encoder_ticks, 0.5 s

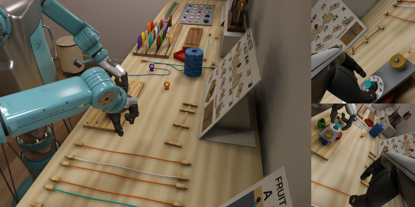R joints -4 81 2 119 96 -53 -30, 390 -340 152, 0 0 -100, 62 79 0, 25, tips 15 19 124, 15 75 125, 7 43 74. L joints 48 10 -75 115 13 -94 59, 377 -56 89, 0 0 -100, -92 39 0, 23, tips 15 -21 125, 15 -73 126, 6 -44 74. Torso joints 324. Base. Camera 376 -909 643, 14 79 -59, 98 -18 -1
2000,2966,2066,3398,3135,1442,1703,25,15,19,124,15,75,125,7,43,74,2596,2162,1196,3359,2193,981,2723,23,15,-21,125,15,-73,126,6,-44,74,324,0,0,2048

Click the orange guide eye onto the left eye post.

2002,2966,2064,3398,3135,1442,1704,25,15,19,124,15,74,125,7,43,74,2626,2157,1237,3374,2235,946,2702,26,15,-19,125,15,-75,126,6,-44,74,324,0,0,2048
